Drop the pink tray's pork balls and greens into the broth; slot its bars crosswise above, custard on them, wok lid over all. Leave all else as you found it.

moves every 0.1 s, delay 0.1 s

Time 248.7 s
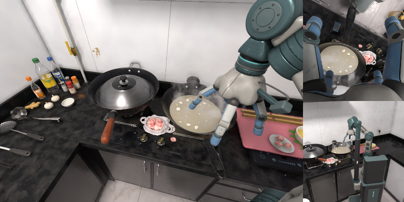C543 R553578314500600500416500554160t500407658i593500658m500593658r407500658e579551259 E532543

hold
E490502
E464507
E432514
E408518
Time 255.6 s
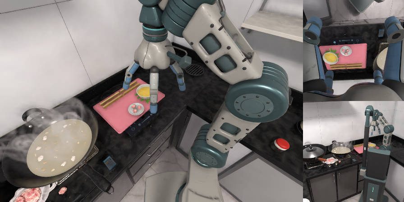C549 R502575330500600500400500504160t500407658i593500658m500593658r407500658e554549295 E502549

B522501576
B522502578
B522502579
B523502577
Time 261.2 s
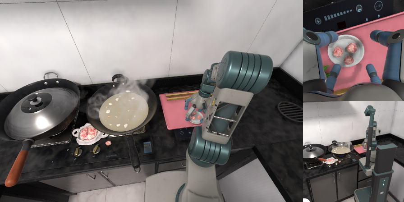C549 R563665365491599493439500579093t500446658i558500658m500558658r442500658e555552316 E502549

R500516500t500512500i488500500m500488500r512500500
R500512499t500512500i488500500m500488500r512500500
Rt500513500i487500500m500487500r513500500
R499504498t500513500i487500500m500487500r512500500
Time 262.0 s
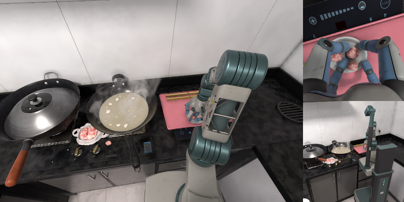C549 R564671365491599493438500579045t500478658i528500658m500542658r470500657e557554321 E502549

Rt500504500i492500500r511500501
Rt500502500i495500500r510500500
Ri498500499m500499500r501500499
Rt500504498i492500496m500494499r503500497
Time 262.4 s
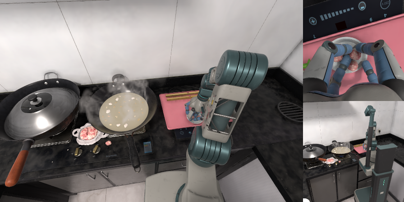C549 R564671365491599493439500579040t500484658i521500659m500543657r480500658e557554322 E502549

Rt500506496i487500493m500489497r507500495
R500499499t500507496i486500493m500487497r511500494
R500489499i489500495r510500496
R500478500
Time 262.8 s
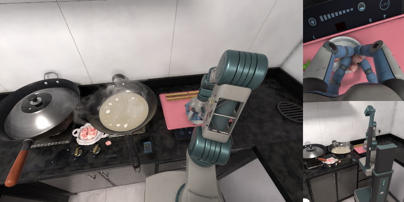C549 R563670365490599492438500579026t500490654i514500655m500535656r482500655e557554321 E502549

R500472500m500495499r507500497
R500473500
R501483501
hold
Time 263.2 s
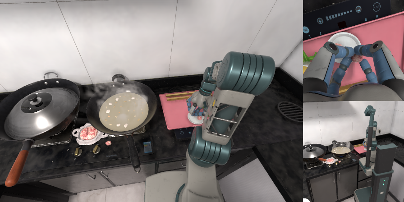C549 R564659365491599493439500579025t500491654i514500656m500534656r482500656e555551315 E502549

R500500500t500499500i494500497m500497499r506500497
Rt500498501i496500498m500499499r504500498
hold
Rt500500501i495500497m500497499r505500497
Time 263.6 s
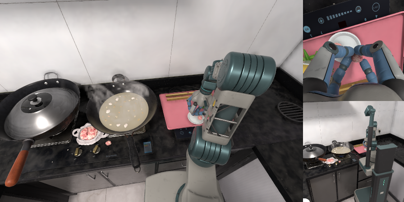C549 R564659365491599493439500579027t500489654i514500656m500535656r482500656e555551314 E502549

Rt500501500i493500497m500496499r507500497
Rt500502499i492500496m500494499r508500497
hold
R499499500
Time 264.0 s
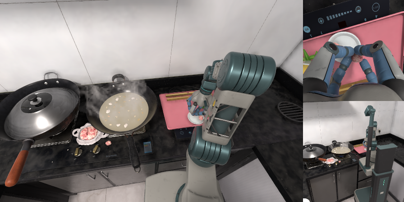C549 R564659365491599492438500579025t500490654i514500656m500534656r483500656e555551314 E502549

R491494501r507500496
R480487502m500495498
R469480503
R462475504
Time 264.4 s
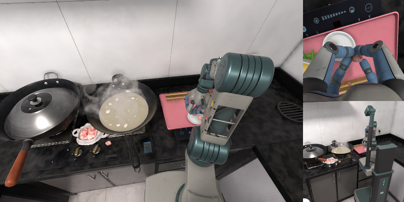C549 R558655366491599493438500579025t500490654i514500656m500534656r483500655e552551312 E502549

R458476506
R456481507500500500500
R454486508501500499500
R453490509
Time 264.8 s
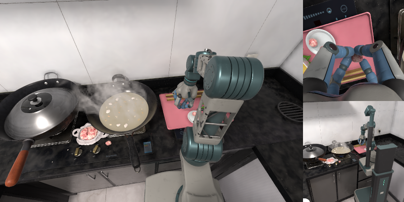C549 R540646368491599493439500579025t500490654i514500656m500534656r483500655e544550308 E502549

R451494510501500499500
R451497510501500499500
R451499510501500499500
R451500510502500499500
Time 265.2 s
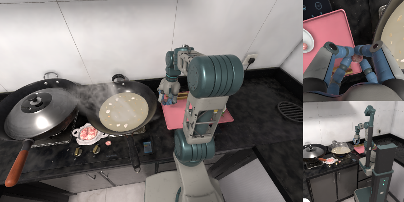C549 R519643373494600494439500579025t500490654i514500656m500534656r483500655e535550310 E502549

R450501511502500499500
R449500511502500499500
R449500510502500499500
R449500509502500498500
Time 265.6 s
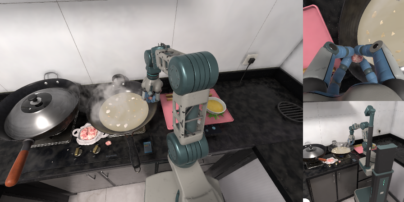C549 R497644378496600497439500579025t500490654i514500656m500534656r483500655e524552316 E502549

R449500509
R449501510502500499500
R453502511502499499500
R457504510502500499500
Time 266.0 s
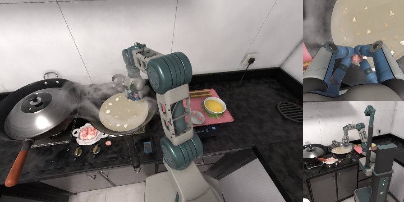C549 R475644382499600498439500579025t500490654i514500656m500534656r483500655e511556322 E502549

R466512508501500499500
R476521505
R487530502
R495535500
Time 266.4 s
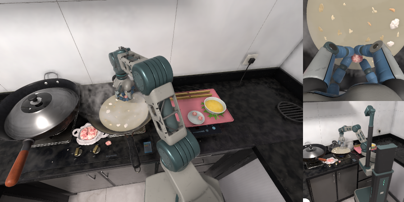C549 R462651385500600499439501579025t500490654i514500656m500534656r483500655e500563328 E502549

R499531500501500500500
R500523501
R501512500
hold
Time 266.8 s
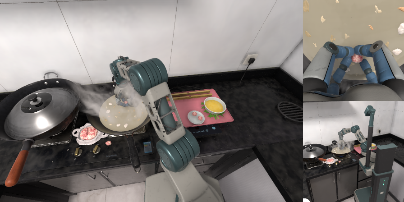C549 R461663385501600499438501579025t500490654i514500656m500534656r483500655e497566331 E502549

R501500500
hold
hold
hold
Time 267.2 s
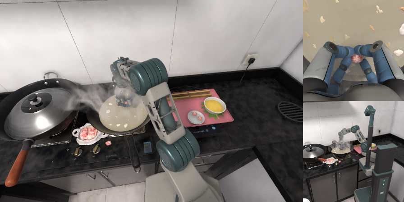C549 R461663385500600500439500579025t500490654i514500656m500534656r483500655e497566331 E502549

hold
hold
Rt500497500i496500497m500495499r504500498
Rt500488502i506500500m500496500r495500500
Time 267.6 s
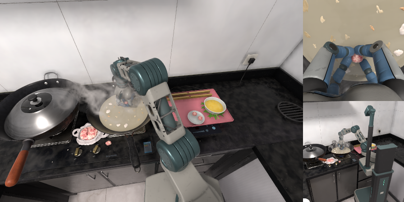C549 R461663385500600500439500579025t500490654i514500656m500534656r483500655e497566331 E502549

Rt500481503i514500502m500496502r488500502
Rt500484502i516500502r487500502
hold
Rt500497501i505500501r496500501
